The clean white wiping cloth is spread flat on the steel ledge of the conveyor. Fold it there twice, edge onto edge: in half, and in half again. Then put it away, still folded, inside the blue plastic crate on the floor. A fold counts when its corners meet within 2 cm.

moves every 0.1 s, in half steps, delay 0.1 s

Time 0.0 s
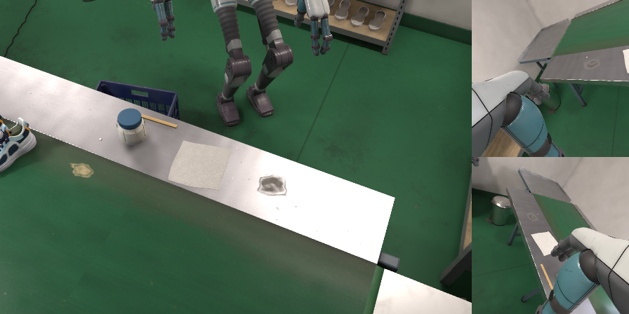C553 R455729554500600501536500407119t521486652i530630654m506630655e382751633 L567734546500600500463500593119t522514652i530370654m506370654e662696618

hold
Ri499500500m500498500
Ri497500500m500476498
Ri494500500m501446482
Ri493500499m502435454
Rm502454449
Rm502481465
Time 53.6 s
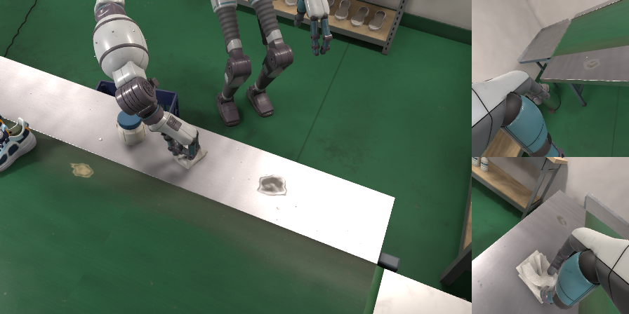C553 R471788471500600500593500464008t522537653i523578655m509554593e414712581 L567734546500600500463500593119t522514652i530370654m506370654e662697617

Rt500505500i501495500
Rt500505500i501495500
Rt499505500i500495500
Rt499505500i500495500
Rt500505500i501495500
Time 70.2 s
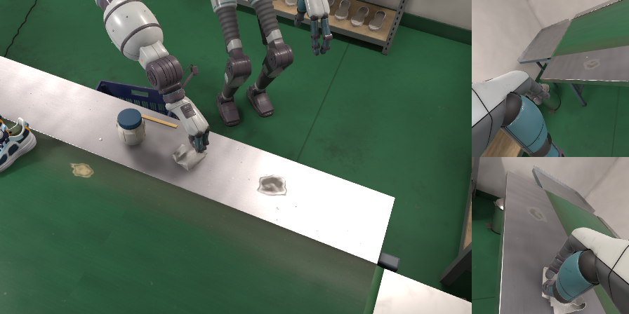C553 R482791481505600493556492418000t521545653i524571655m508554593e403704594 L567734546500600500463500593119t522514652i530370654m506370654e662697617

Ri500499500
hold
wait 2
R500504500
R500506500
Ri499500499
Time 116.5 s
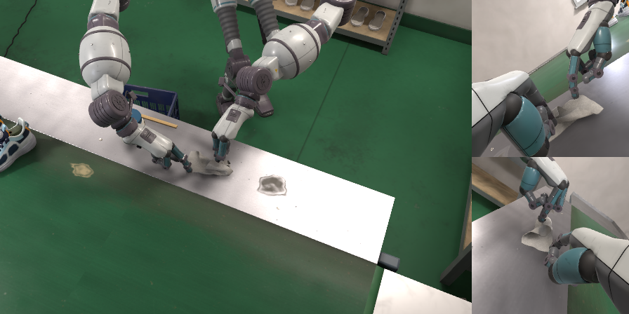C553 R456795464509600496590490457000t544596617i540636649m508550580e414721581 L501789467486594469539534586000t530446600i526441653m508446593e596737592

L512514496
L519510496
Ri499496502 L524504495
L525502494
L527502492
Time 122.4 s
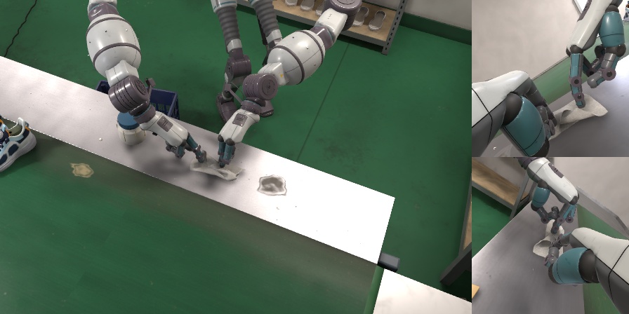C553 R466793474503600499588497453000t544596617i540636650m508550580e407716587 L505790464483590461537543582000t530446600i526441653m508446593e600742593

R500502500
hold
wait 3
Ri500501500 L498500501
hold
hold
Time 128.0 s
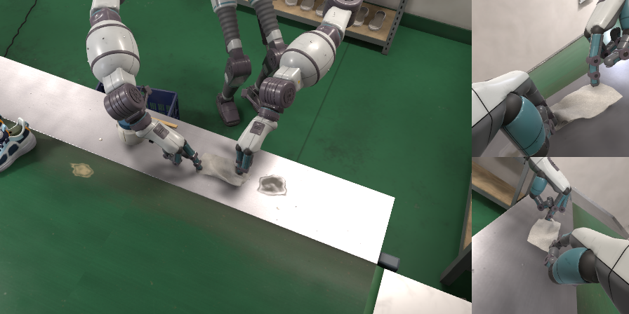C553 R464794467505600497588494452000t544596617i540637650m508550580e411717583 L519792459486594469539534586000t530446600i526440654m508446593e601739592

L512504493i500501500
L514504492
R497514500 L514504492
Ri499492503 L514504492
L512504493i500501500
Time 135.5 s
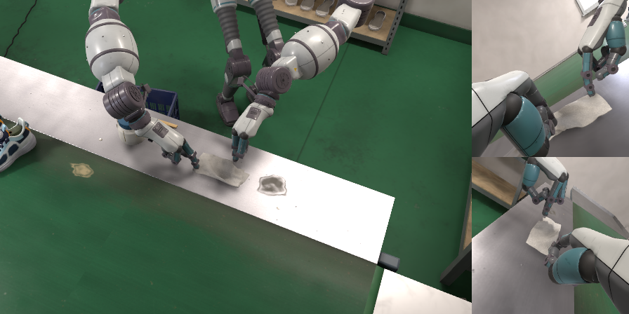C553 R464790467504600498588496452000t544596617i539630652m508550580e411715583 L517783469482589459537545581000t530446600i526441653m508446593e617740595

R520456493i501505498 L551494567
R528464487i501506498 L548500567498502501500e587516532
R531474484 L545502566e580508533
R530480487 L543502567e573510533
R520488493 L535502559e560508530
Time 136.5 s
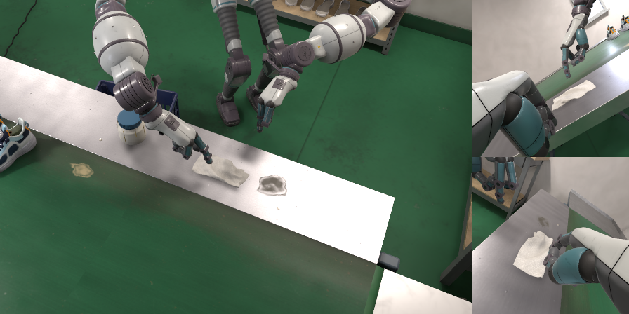C553 R472780464503600498588497452000t544596617i540636650m508550580e416711580 L534783493480588456536548580000t530446600i526441653m508446593e647748607

hold
R500500500 L501500502
Rt500498503i499500500
Rt498481519i494499502m500500502
Rt492447537i490496503m500501506
Rt484416534i487494503m501502509
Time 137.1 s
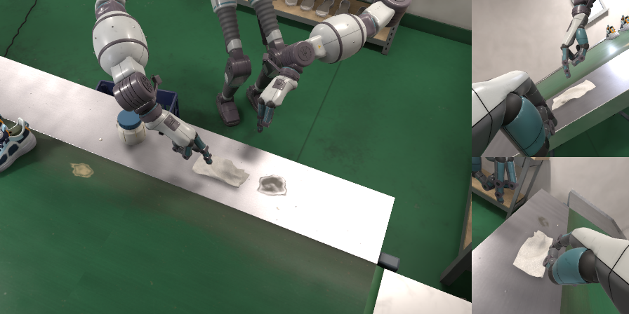C553 R472780464503600498588497452000t544585630i536637651m508550581e416711580 L534783494480588456536548580000t530446600i526441653m508446593e647747608

Rt484422517i491494502m501501507
Rt485448500i492496501m501502506 L499500498
Rt491470494i495499500m500503505
hold
hold
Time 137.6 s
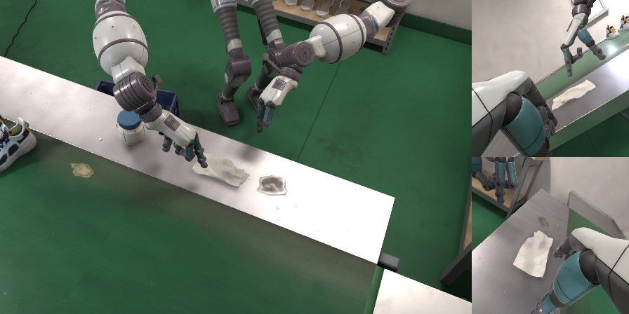C553 R472780464503600498588497452080t522491653i522629653m509554592e416711580 L534783493480588456536548580000t530446600i526441653m508446593e647747607

R507494500500514500500t499504500i500496501
R513490498500526500500t500510501i500493502
R515486496500532500500t500511501i500491501
R516486495500536500500t500510500i500490500 L501500502
R518488494500536500500t500510500i500490500
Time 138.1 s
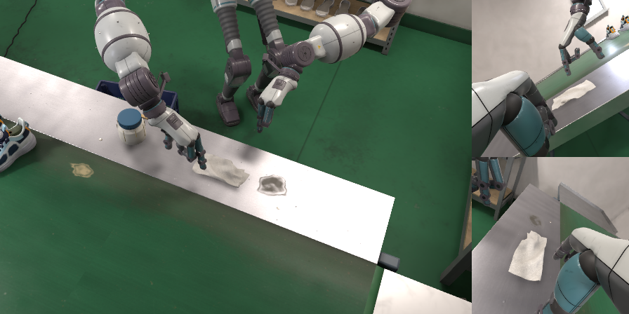C553 R474778463502600498579497439071t522497653i522622655m509555593e415708582 L534783493480588456536548580000t530446600i526441653m508446593e647747607

R519488496499534498500t500511500i500490500
R519488496497534500500t500511500i500490500
R516490495498536501500t500511500i500490500
R516492495500536500500t500510500i500490500e506476501 L500500500
R516494495500534500500t500510500i500489500
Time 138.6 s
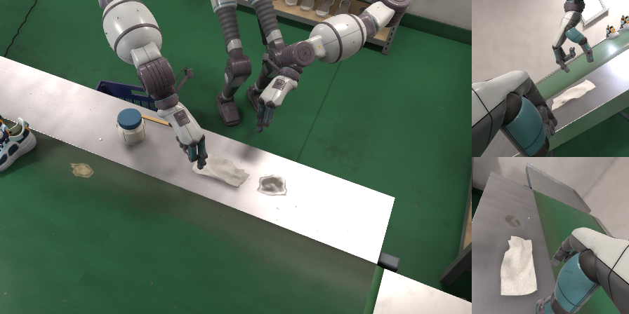C553 R479775461502600497551497414044t522515653i522603655m509555593e414700583 L534783493480588456536548580000t530446600i526441653m508446593e647747607

R516496495500534500500t500509500i500489500
R518494494500536500500t500509500i501489500
R516498495498536501500t500498500i500499500
R516500495498536501500t500505499i501493499m500500498
R516500495500536500500t500500499i500499500m500499500
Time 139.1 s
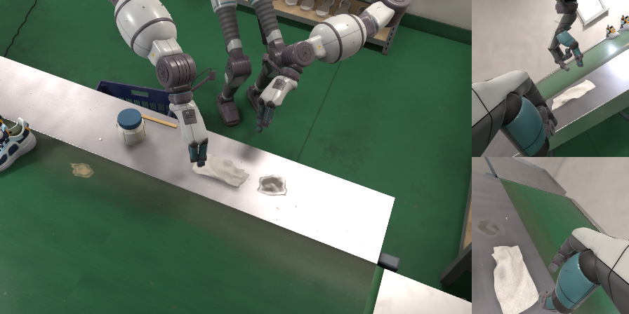C553 R484774460501600497520496402028t522524653i522590655m509555593e420692581 L534783493480588456536548580000t530446600i526441653m508446593e647747607

R516502495501536502500t500504500i500496500m500499500
R515500494500536503500t500503501m500500501
R516500495498534501500
R516500495500534500500t500507499i501493499m500501499
R515502494500536500500t500501499i500500501m500501500
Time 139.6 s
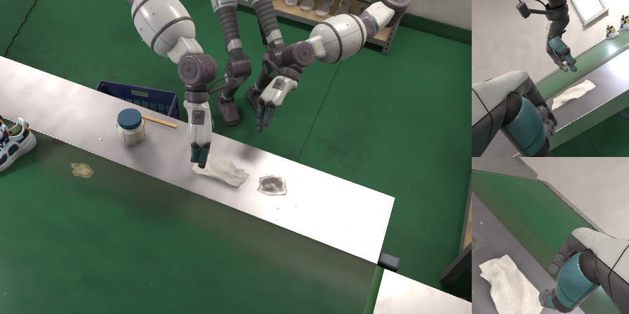C553 R488774458500600496486496401020t522530654i522586654m509554593e429687577 L534783493480588456536548580000t530446600i526441653m508446593e647747607

R515502494501536502500i500501501
R515504496501534502500m500500501
R515504496501530502500t500499501
R510504497501524502500
hold
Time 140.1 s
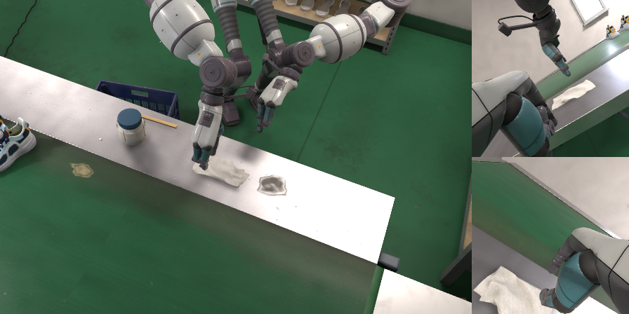C553 R491775457499600497456497410020t522530653i523585655m509555593e440684571 L534783493480588456536548580000t530446600i526441653m508446593e647747607

R502500499500504500500
hold
L498500501
R498500501500496500500
R494500502501486502500t500497500i499504500
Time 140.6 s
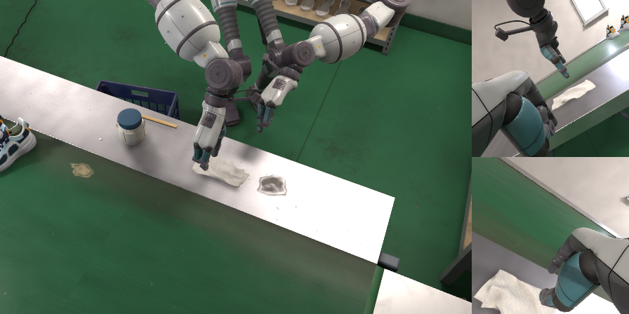C553 R492775457499600497453497412019t522530654i523585655m509555593e440684571 L534783494480588456536548580000t530446600i526441653m508446593e647747607

R486500505501474502500
R482500506503466500500
R483502508503464500500
R484504509503464500500
R486504511504462499500
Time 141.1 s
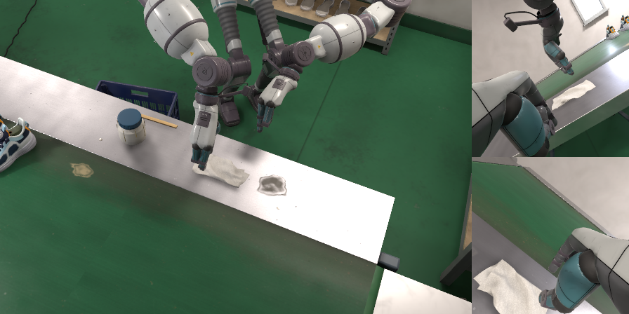C553 R488775459498600499479498402024t521527654i522589655m509555593e431686576 L534783494480588456536548580000t530446600i526441653m508446593e647747607

R486502511504462499500
R486504511503464500500
R488504511503464500500
R490506513504464499500 L499500496
R489506516504464499500 L486498481503500498500
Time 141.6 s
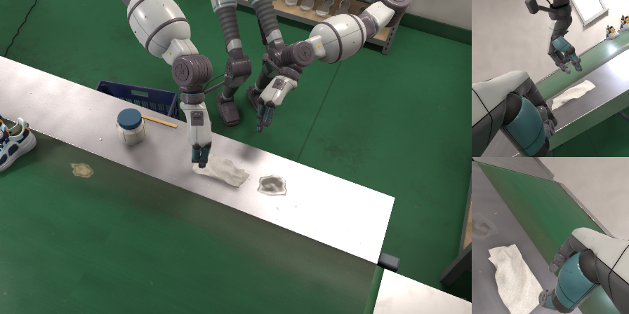C553 R485776462496600501514502401024t521527654i522589655m509555593e422691580 L534783493480588456536548580000t530446600i526441653m508446593e646747607

R489508516503464500500 L469494463506500498500
R489510516504464499500 L463494455508498497500e445466467
R493510518504462499500 L463498455508498497500e441466469
R496510518504462499500 L466496455505500496500e441472472
R497514520506464501500 L466496455503500498500e442478476
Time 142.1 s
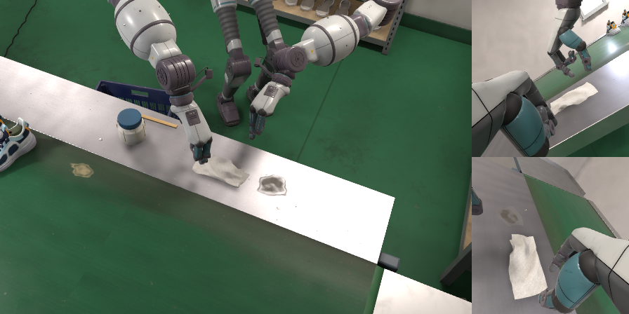C553 R483778466495600503545505411024t521527654i522589655m509555593e417696582 L527782484482590461537543583000t530446600i526441653m508446593e635741601

R497520522504464502500 L466498455
R497520522503464500500 L466502455
R498522524504464499500 L466508455500500500500
R501522524506464501500 L467512457
R502522523506468501500 L471516459
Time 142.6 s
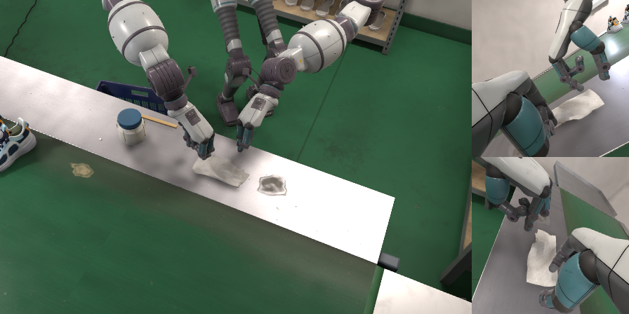C553 R482783472493600504572508431024t521527654i522589655m509555593e414703583 L517782472483592463538540583000t530446600i526441653m508446593e618737595

R503516518503476500500 L476518465
R500510510502488499500 L487512480e469500496
R501502504502496499500
hold
hold
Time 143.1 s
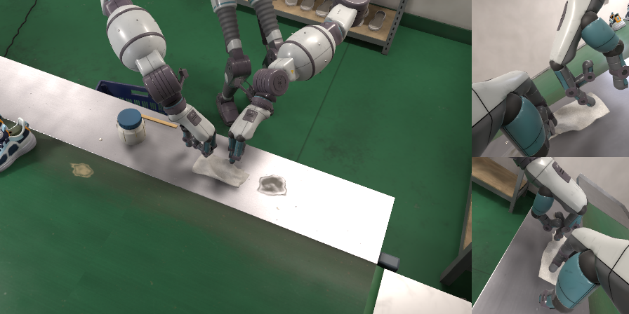C553 R483786476492600505584509446024t521527654i522589655m509555593e414706582 L512786465483591463538540583000t530446600i526441653m508446593e607738593

hold
hold
R498506501 L494508499
R497510502 L490516500
R494512502 L488518501
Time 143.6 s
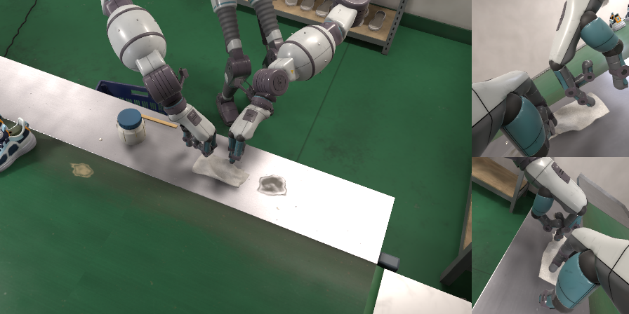C553 R482787476492600505584509446024t521527654i522589655m509555593e414706582 L512787465483591463538541583000t530446600i526441653m508446593e606739593

R496512501 L490518500
R498510501 L494516499
R501510502 L498514501
R500510500 L500510500
R500510500 L500508500
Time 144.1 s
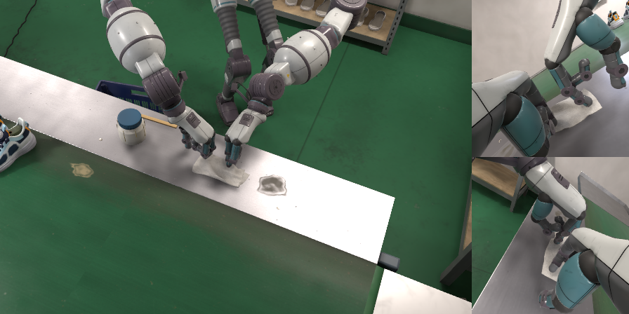C553 R482790477492600505584509446024t521527654i522589655m509555593e414707582 L510791465483591463538541583000t530446600i526441653m508446593e605741593

L500506500
Ri500501500
Ri500501499
Li500498501
hold
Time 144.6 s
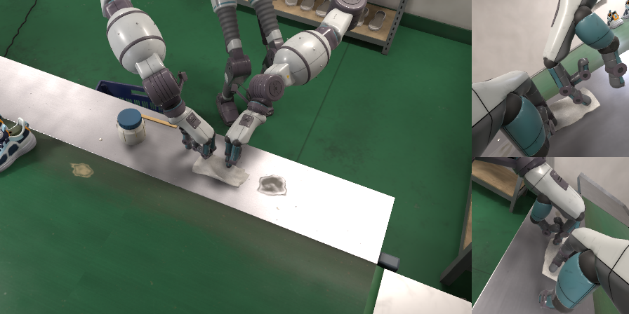C553 R482790477492600505584509446024t521527654i522589654m509555593e414707582 L510792465483591463538541583000t530446600i526440654m508446593e604742593

Li500499500
R498508501
R500510500 L499504498i499500500
Ri500501501 L505504496i499499500
R498510501 L514504492502500499500
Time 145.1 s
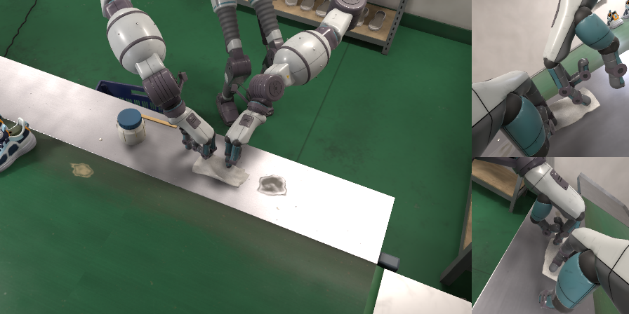C553 R482790476493600504584508446024t521527654i522588654m509555593e414707582 L510792465483591463538541583000t530446600i526440654m508446593e604742593

L522502486
L524502485502500499500
L524502485
Ri500502501 L522502486502500499500
L522504486503500498500e500488500
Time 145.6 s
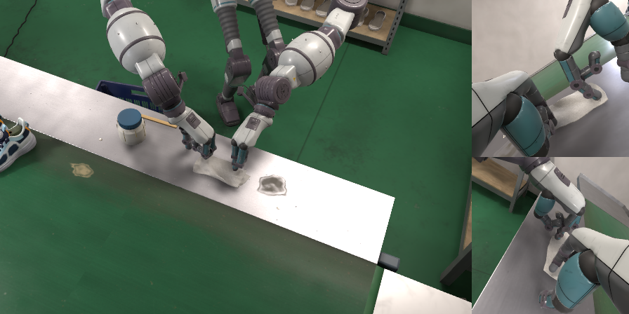C553 R482790477493600504584508446024t521527654i522589655m509555593e414707582 L515792463484592464538540584000t530446600i526440654m508446593e605741593

L525504486e503486498
L526504485i499498501
L524504485503500500500
Ri500499500 L524504485504500499500i500499500
L520504487
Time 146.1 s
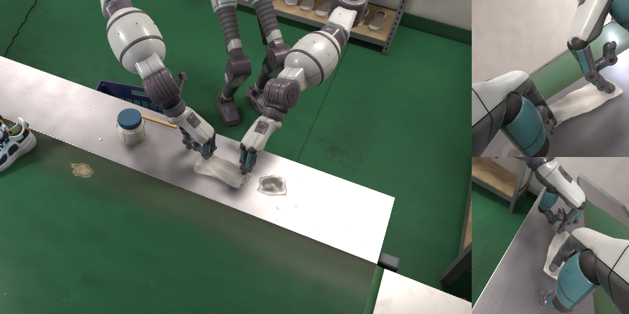C553 R482790477493600504584508446025t521527654i522590655m509555593e414707582 L522792459484593466538537585000t530445600i526439654m508446593e606739593

L517504490
Li500501500
L502502496
hold
Ri500499500
